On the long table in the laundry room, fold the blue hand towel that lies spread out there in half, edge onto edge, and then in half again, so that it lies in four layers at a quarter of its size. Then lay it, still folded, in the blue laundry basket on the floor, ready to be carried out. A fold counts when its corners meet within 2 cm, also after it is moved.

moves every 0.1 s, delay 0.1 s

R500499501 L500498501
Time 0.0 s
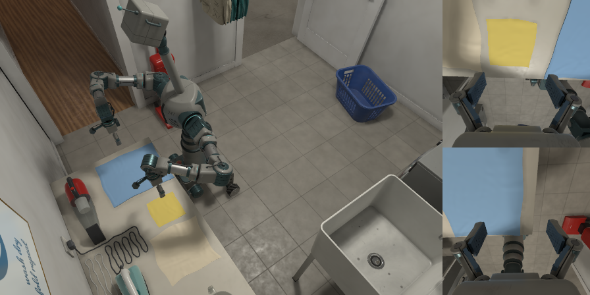C552 R350837524499600499444500583096e323798598 L419835445500600500444500583096e497799444

B496503498
B485510493
B474518488
R506496501 L506498501 B470522486
B476518488
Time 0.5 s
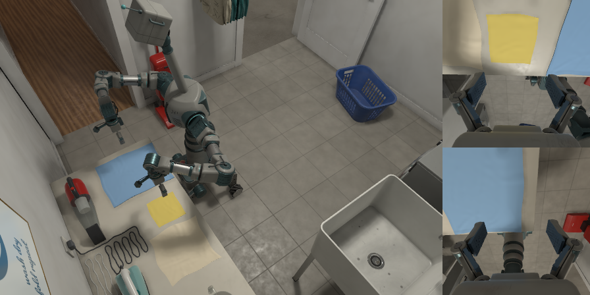C552 R356837527500600499446501584096e330798601 L424835446501600500446501584096e501799444

B488509494
hold
hold
hold
hold
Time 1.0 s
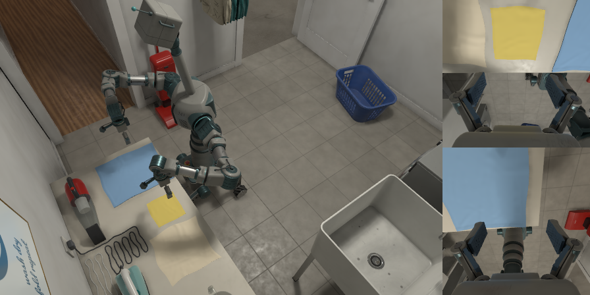C552 R362837527500600500447500585096e338798603 L428836445501600500448500585096e506798442

hold
hold
hold
hold
hold
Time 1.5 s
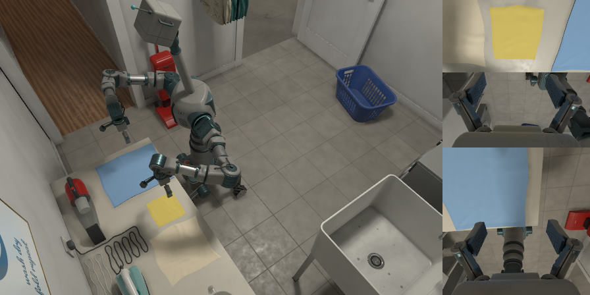C552 R362837527499600500447500585096e338798603 L428836445501600500448500585096e506799442

R493503498500507500494 L486502504500507500494
R486507493500515500489 L472507506500515500489
R482510491500518500500 L465510507499518500500
R483509491500518500494 L465509507499519500494
R484508491499518500500 L466508508500519501500
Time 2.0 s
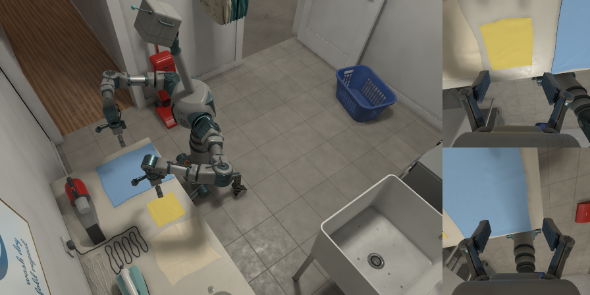C552 R356841524500600500466500594083e338799601 L417839447501600500466500594083e498794441

R484508491499518501494 L466508508500519501495
R483509491500518501500 L466509507500519501500e465491501
R483509491500518500495 L465510507500519501494e464492502
R484509491500518500500 L466509507500518501500e464495503
R484508491499518500494 L466509507499518501495
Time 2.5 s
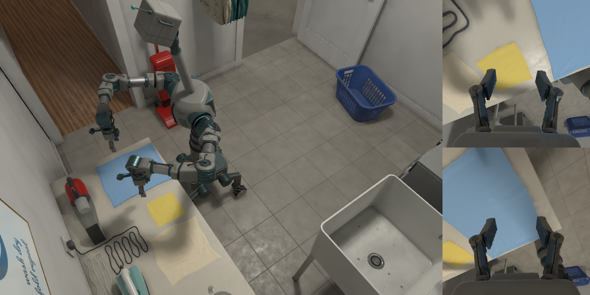C552 R347846518500600500499500600068e339801598 L399845450501600500500500600067e480789441

R484508491499518501500 L466509507499519501500
R483508491500518501495 L465509507500519501495
R484509491500518500500 L466509507500518501500
R484509491499518500495 L466509507500518501494
R485508491499518501500 L466508508500519501500
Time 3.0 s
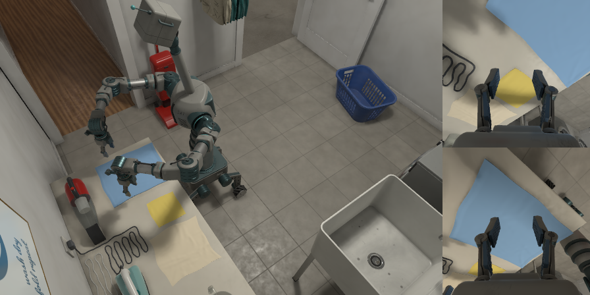C552 R338851513500600500533500594054e340804593 L380851453501600500533499594054e461789443

R486507492500518501494 L467509507499519501495e464506511
R487508493500518500500 L469509506499518501500e466506512
R488508493500518500496 L473508505500518501495e471507511
R488508494499517501500 L476508505500518501500e474512509
R487510493499517501500 L477510503499517501500e475514509
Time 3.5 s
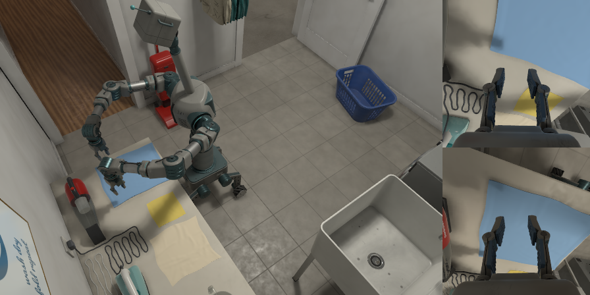C552 R330856508501600500562499578040e341806588 L364856455501600500563499578039e445792449

R482520490500516500500 L474520499499516501500e471519512
R477529486500515500500 L470528496500515501500e468522515
R478535488500515501500 L474535494500514500500
R483529490499514501500 L481530492499513501500
R492517496499509501500 L492517496499508501500
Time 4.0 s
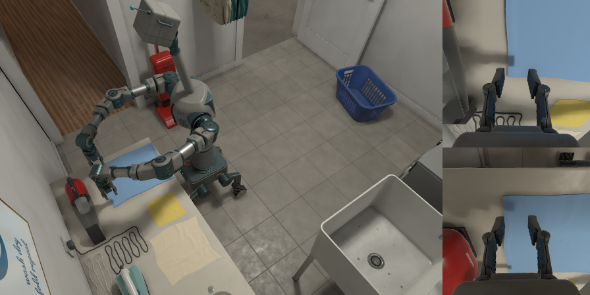C552 R320870501501600501582499557040e345813579 L350870453501600501582499557039e430801455

L498504499
hold
hold
hold
R501499502 L501498501
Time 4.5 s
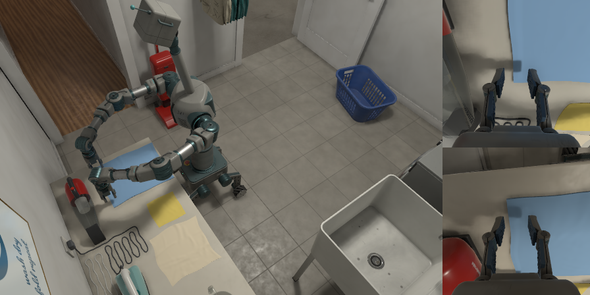C552 R318873500500600500585500552040e346816576 L348873452500600500585500553039e428805456

R501499502 L502497502
L502496502
L501496502
hold
L501498502
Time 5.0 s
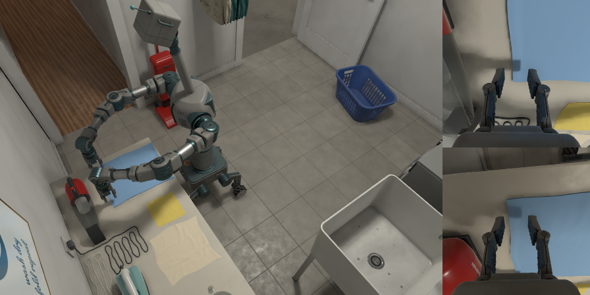C552 R318873500500600500585500553040e346816576 L348873452500600500585500553039e428805455

hold
R501501502 L503501501
R502508502500499500500 L508509499
R502515503500498500500 L512517498500499500500
R502516502 L510518499
R502512502 L505514500
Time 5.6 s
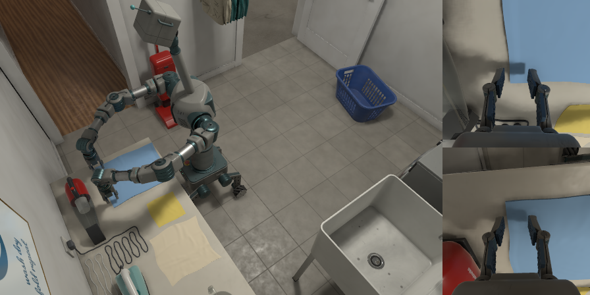C552 R319877501500600500584500554040e346818577 L351877451500600500585500553039e431806453

R502507502 L502507501
R501503503 L502503502
L501502502
hold
hold
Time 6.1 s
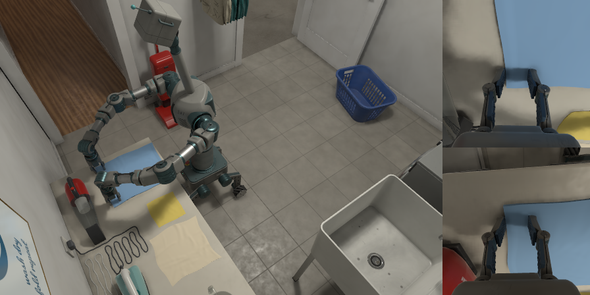C552 R319880501500600500584500554040e346820577 L353881451500600500584500554039e431809452

R500502502500500500492 L501501501500500500493
R502501503 L503502502
R504502504500500501490 L504502503500500500490
R505502504500500501490 L505502504500500500490
R504502504500500500490 L505501504499500501490
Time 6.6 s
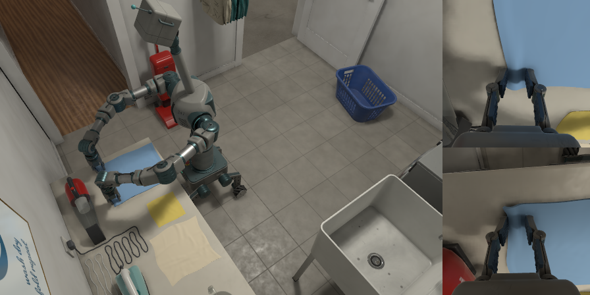C552 R320880501500600500584500554026e345820577 L354881452500600500584500554026e432809452

R504502504500500500490 L505502504500500500490
R505501505500500500491 L505501503500500500491
R505501505500500500494 L506501504500500500494
R505501505 L506501504
hold
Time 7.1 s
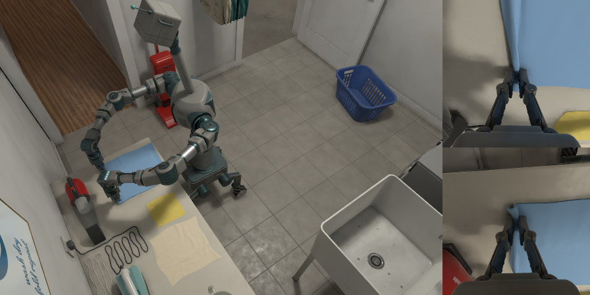C552 R322880503500600500584500554007e344819580 L356881453499600500584500554008e435808450

hold
hold
R510491507 L510491506
R519480513 L519481512
R527469518 L526470517
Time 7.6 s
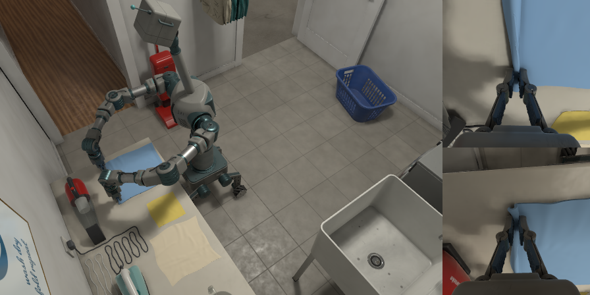C552 R324879504500600500584500554007e343819582 L358880454500600500584500554007e437807449

R532464521 L531465521e523479492
R535466523 L535467523e524480492
R537471524 L537471524
R540476525 L539476525
R542483527 L541483525e526490494
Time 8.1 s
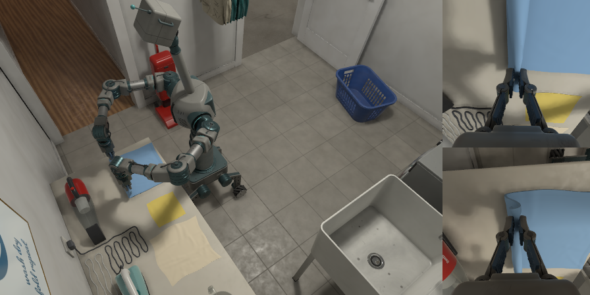C552 R341864514499600499584501554007e338809595 L374865465499600500584501554007e451797444

R542491528 L541491526
R543499528 L542499527
R540506526 L539506525
R535509522 L534509522
R522506514 L521507514
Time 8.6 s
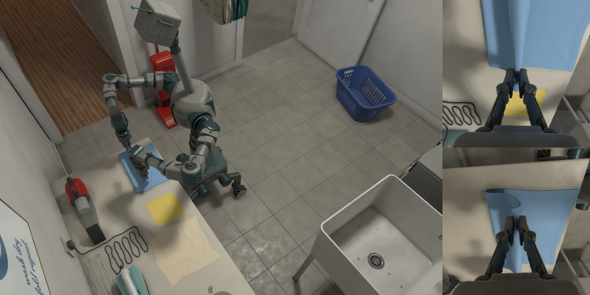C552 R363861528499600499584501554007e336807604 L395862478499600499584501554007e466795441

R508502506
hold
hold
hold
hold
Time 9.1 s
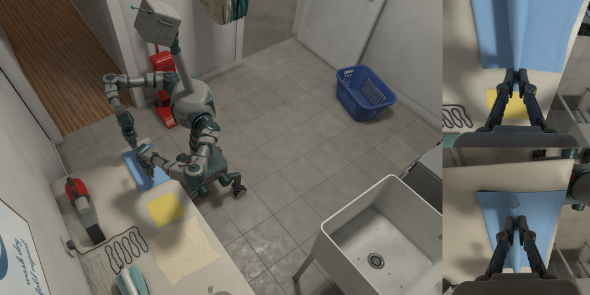C552 R368863531500600500584500554007e336808604 L401864481500600500584500554007e468796440

R501498502
R501497502
hold
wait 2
R512509506500499500500e500502498 L514508507500499500500e505501499
R524520511500498500500 L528518514500498500500
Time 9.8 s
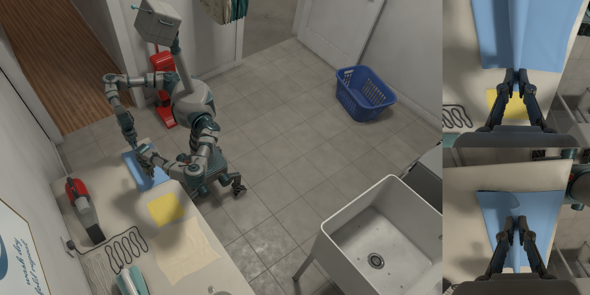C552 R368863531500600500584500554007e336808605 L401864481500600500584500554007e468796440

R531525513500497500500 L535523517500497500500
R530523513 L533522516500497500500
R523519513500499500500 L526519514
R517514511500499500515 L518513512500499499514
R510507508 L510506508
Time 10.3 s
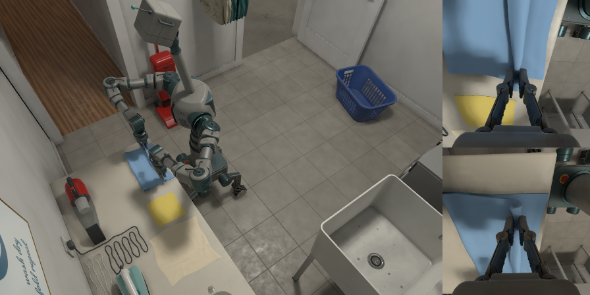C552 R382875537500600500582500557007e336813602 L416876488499600500582501557007e475801438

R505502505500500500533 L505501505501500499532
R506499506 L506499506502500497500
R511499508500500500524 L510497508504500494525e499497500
R515499511 L514496511505500492500
R518498513 L517495512506500491500
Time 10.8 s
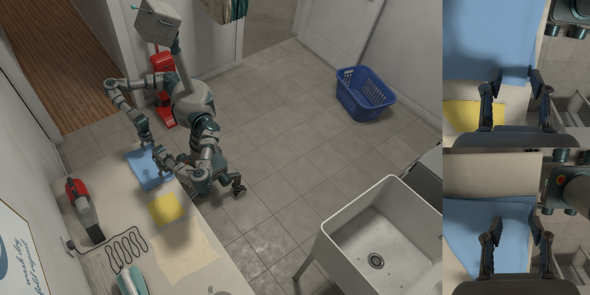C552 R386877540500600500582500557054e336814601 L420877492504600503582494558054e475802438

R518494514 L517491513507501490500
R516489512 L515486511506500492500
R508479506 L507478506
R499472500 L499472500499500501500
R490471494 L491472495496500505500
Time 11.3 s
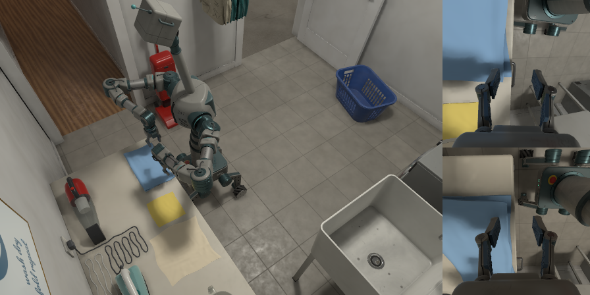C552 R394873546499600500582500558055e337812600 L428872497518598513580478556055e476800438

R487476492e500486506 L488478494495500507500e504487503
R491485495 L492487496496500505500
hold
hold
hold
